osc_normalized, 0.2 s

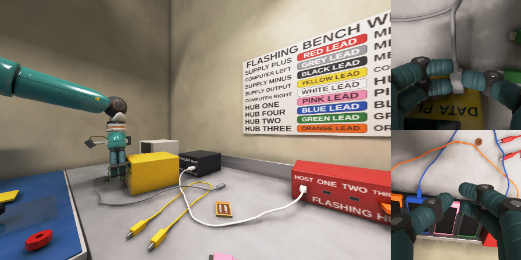R 350 -373 237, 8 0 -100, 14 99 1, 6, tips 0 -12 146, 12 11 147, -12 12 147. L 487 432 33, -2 -9 -100, 60 80 -9, 6, tips 0 13 129, 12 -10 130, -12 -10 130. Base. Head 22 0. Camera 182 34 188, 93 37 0, 37 -93 0

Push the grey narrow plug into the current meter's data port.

[0.073, 0.262, 0.024, 0.006, -0.086, 0.116, 0.97, 0.000, 0.009, 0.006, 0.000, -0.008, 0.006, 0.000, -0.020, 0.000, 0.002, 0.006, 0.000, 0.000, 0.000, 0.000, 1.00, 0.000, 0.000, 0.000, 0.000, 0.000, 0.000, 0.000, 0.000, 0.000, 0.000, 0.000, 0.000, 0.000, 0.000]
